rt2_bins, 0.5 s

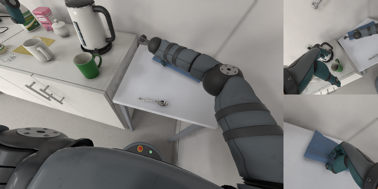R 612 5 20, 16 -10 -98, 83 -53 18, 14, tips 15 27 124, 16 68 125, 6 43 75, -10 41 66, -22 39 60. L 313 275 357, 0 0 -100, -100 0 0, 96, tips 15 12 123, 21 -106 124, 4 -106 125, -13 -107 122, -28 -104 102. Camera 119 21 433, 50 14 -86, 27 -96 0

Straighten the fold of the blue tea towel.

0 132 125 128 119 114 129 246 128 132 128 128 124 128 128 128 128 128 128 128 128 128 128 128 128 128 128 128 128 0 128 128 128 128 128 128 128 128 128 128 128 128 128 128 128
